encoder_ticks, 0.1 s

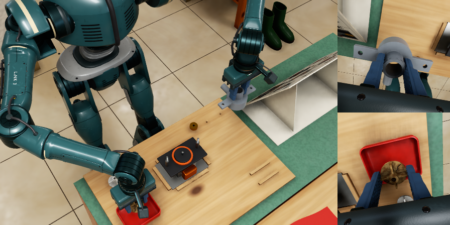R joints 83 32 -90 72 -94 85 -140, 564 -200 85, 0 0 -100, -1 -100 0, 42. L joints 119 42 -120 96 -70 79 46, 485 220 200, 0 0 -100, -1 -100 0, 31. Torso joints 457. Base. Camera 959 -367 1103, -48 34 -81, 57 82 0
2997,2413,1025,2866,975,3012,460,42,3398,2520,684,3138,1254,2945,2575,31,457,0,0,2048

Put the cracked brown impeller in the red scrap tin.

2976,2400,1019,2844,964,2990,453,34,3398,2520,685,3137,1254,2945,2575,22,457,0,0,2048
